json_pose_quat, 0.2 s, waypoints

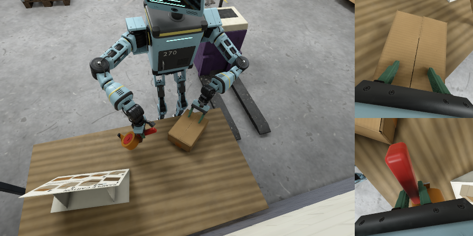R 558 -351 149, 14 8 -99, 92 -37 10, 22. L 519 3 120, 37 -47 -80, -78 -62 0, 72. Base. Camera 1065 -351 1115, -49 21 -84, 30 95 5
{"right": {"position": [0.558, -0.351, 0.149], "rotation": [0.008, 0.825, 0.559, 0.082], "gripper": 0.022}, "left": {"position": [0.519, 0.003, 0.120], "rotation": [0.138, 0.854, -0.414, 0.284], "gripper": 0.072}, "base": [0.000, 0.000, 0.000]}

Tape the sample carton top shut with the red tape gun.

{"right": {"position": [0.581, -0.330, 0.171], "rotation": [-0.027, 0.840, 0.523, 0.145], "gripper": 0.000}, "left": {"position": [0.518, 0.002, 0.111], "rotation": [0.139, 0.855, -0.414, 0.279]}}
